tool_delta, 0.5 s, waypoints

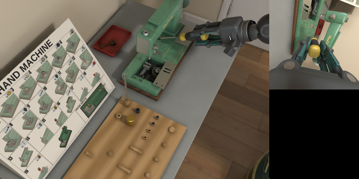R 216 673 690, -72 53 44, -46 -85 27, 28. Base. Camera 840, -1 82 57, 100 1 0

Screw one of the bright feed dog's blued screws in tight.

R512542459542504494472 B500500500
